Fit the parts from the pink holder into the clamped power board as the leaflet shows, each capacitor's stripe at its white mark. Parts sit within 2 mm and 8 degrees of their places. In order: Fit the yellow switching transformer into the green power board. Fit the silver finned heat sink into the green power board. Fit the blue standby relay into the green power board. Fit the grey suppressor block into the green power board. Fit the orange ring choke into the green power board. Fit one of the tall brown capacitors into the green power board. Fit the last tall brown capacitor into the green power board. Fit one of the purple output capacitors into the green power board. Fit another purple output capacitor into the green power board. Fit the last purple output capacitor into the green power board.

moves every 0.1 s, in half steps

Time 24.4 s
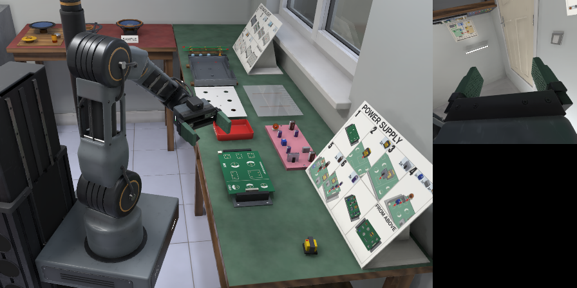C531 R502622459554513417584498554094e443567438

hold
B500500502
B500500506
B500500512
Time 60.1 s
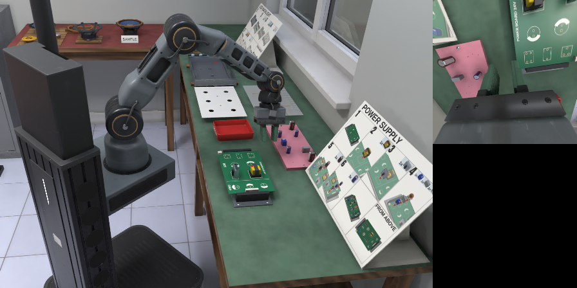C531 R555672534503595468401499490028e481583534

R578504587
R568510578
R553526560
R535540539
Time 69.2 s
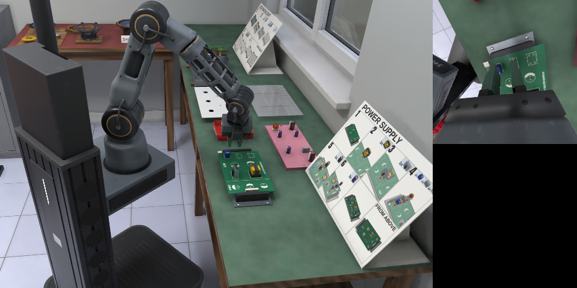C531 R525672530502595532600500494023e458571520

R593490522500556500500
R604498524502562499500
R611500526502566499500
R612500524502568499500
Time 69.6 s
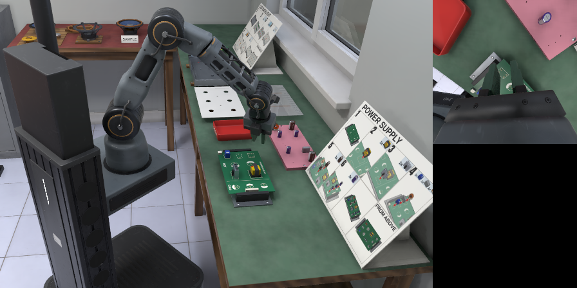C531 R548672535516595528586501449023e469575522

R611498524501568497500
R611498524501568497500
R611500524499568498500
R610502522499568498500
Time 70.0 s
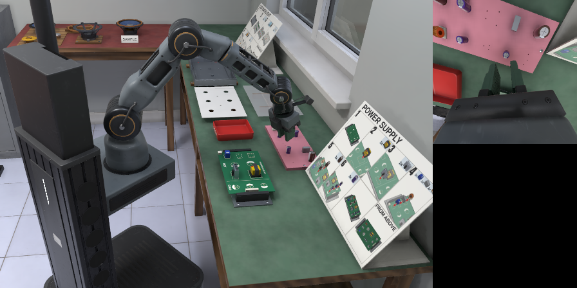C531 R572672540528595517550501413023e482583526

R603504521501562497500
R591510518501556497500
R569526514499542498500
R546538509499528498500
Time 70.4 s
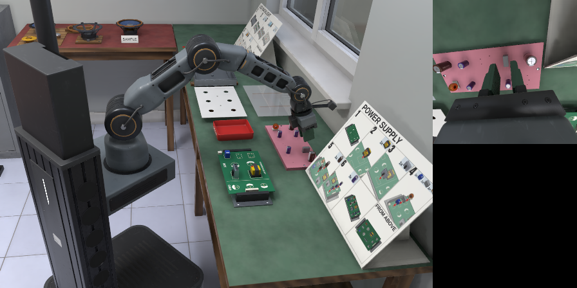C531 R590676543533594505515500401023e494595530

R523536505499514498500
R507526502
R500512500
hold
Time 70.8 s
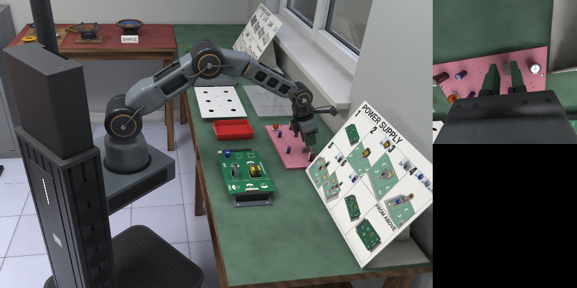C531 R592680543533594504511500401023e497599532

hold
R499500498500502500500
hold
R500500500500500500500
R500502500
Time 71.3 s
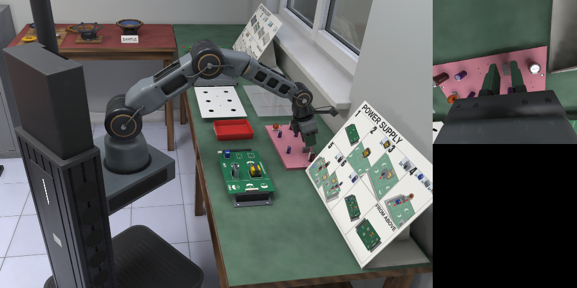C531 R592680543533594504511500401023e497599532

R500510500
R500518500
R500524500
R500524500
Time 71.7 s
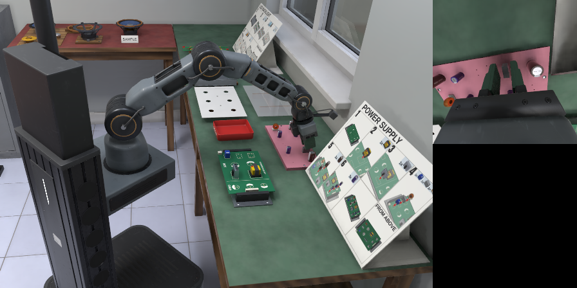C531 R592684543533594504511500401023e498601532

R500520500
R498514501
R500508500
hold
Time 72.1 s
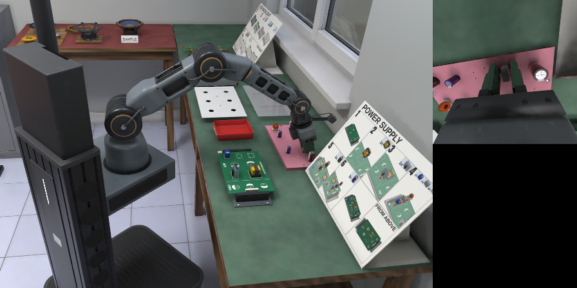C531 R592687543533594504511500401023e499602532

hold
R500498500500500500477
hold
hold
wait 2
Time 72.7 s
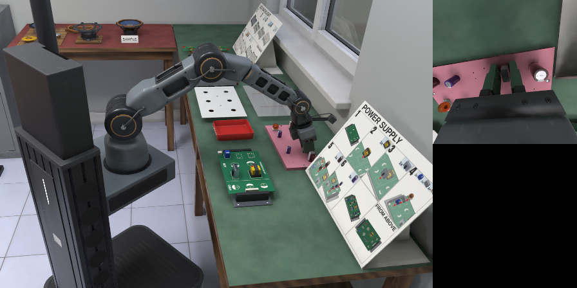C531 R592687543533594504511500401016e499602532

hold
hold
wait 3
R500490500
R498478501
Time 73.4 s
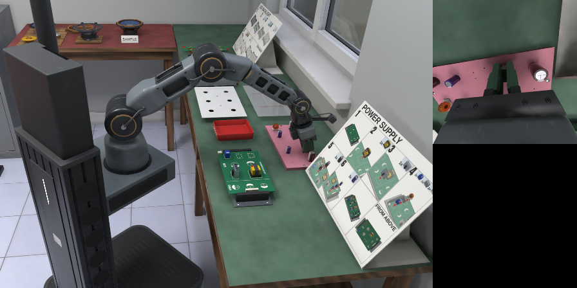C531 R592687543533594504511500401011e499602532

R489462498500508500500
R476454494500518500500
R455460486500532500500
R435474479500546500500
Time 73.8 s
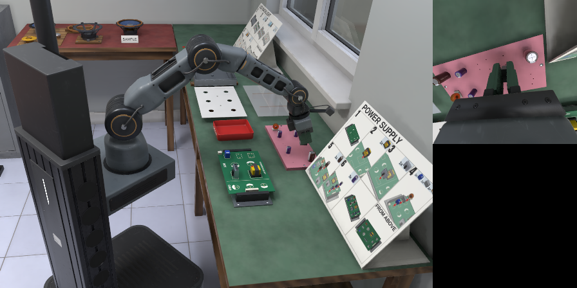C531 R588679542534594501501500400011e493594532

R419490474500558500500
R409498471501568502500
R404502468499570503500
R402502469498572501500
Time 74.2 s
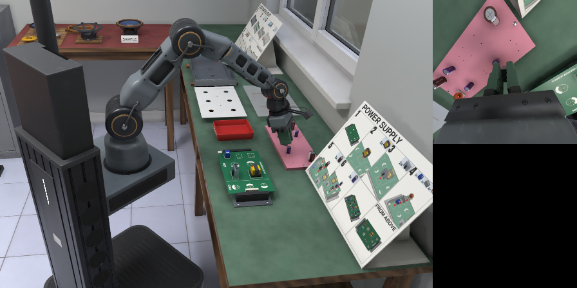C531 R567676536530594484451500413011e481583532

R402502469498572501500
R400500470501572502500
R400500470501570502500
R403502473499568503500
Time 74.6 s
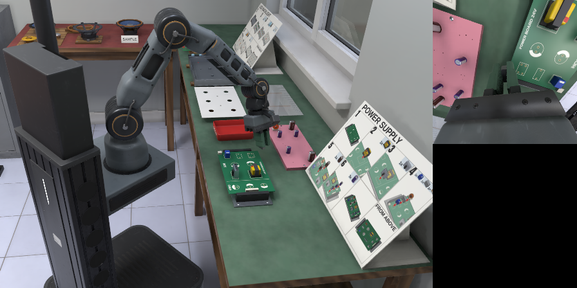C531 R545676530518594471414501449011e471576531

R413502476499562503500
R428504481501552502500
R451510488501536502500
R472516493498520501500
